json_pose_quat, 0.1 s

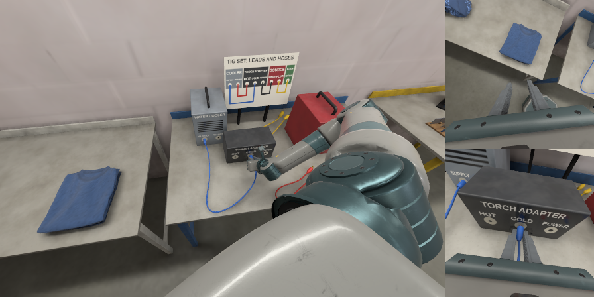R 457 -516 887, 65 -33 -68, -46 -89 -1, 17. L 479 418 1221, 35 -16 -92, 2 -98 18, 42. Base. Head -37 50. Camera 112 -44 1648, 51 -39 -77, -60 -80 0
{"right": {"position": [0.457, -0.516, 0.887], "rotation": [0.092, 0.891, -0.219, 0.387], "gripper": 0.017}, "left": {"position": [0.479, 0.418, 1.221], "rotation": [0.087, 0.980, 0.027, 0.178], "gripper": 0.042}, "base": [0.000, 0.000, 0.000], "head": [-0.647, 0.873]}

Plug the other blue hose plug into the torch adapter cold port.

{"right": {"position": [0.472, -0.525, 0.888], "rotation": [0.094, 0.887, -0.219, 0.395], "gripper": 0.000}, "left": {"position": [0.480, 0.418, 1.221], "rotation": [0.086, 0.980, 0.027, 0.177]}, "head": [-0.646, 0.873]}
